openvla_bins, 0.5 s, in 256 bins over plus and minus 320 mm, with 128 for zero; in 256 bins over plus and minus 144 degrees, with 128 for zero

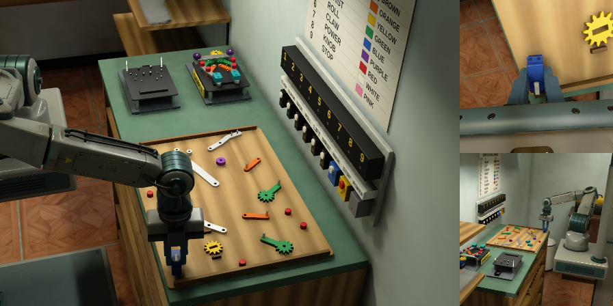R -112 218 1362, -3 80 60, 99 -5 12, 19. Base. Camera 1038, 3 -80 -60

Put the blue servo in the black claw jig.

127 116 129 128 128 128 20 128 128 128
